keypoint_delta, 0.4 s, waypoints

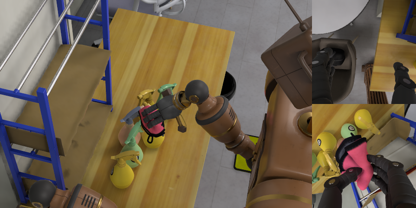R 39 1331 1058, -59 79 14, -67 -39 -63, 12, tips 0 -12 143, 23 12 145, 0 17 147, -23 11 145. L -260 1417 669, 0 100 0, 25 0 97, 126, tips 0 76 145, 23 -74 147, 0 -74 147, -23 -74 147. Camera 1640, 3 76 65, 100 -4 0

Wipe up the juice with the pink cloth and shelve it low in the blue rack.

R500500500492495492508504507t500516492i500493497m500486496r500493497 L500500500
